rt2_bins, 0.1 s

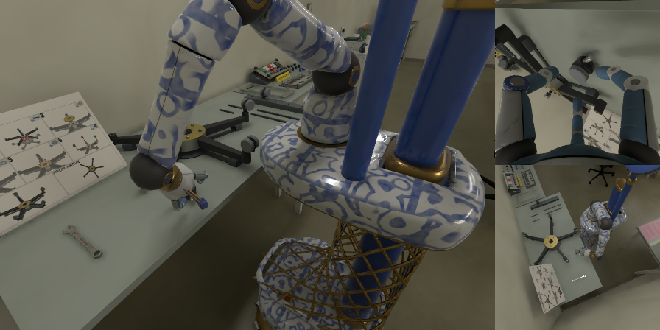R 334 304 862, 42 -56 -72, 61 76 -23, 65, tips 0 -41 147, 35 20 146, -35 21 146. Base. Camera -131 635 1296, 49 -66 -56, -82 -58 -3

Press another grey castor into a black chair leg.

0 130 126 129 130 146 145 137 128 128 128 128 128 128 128 128 128 128 128 128
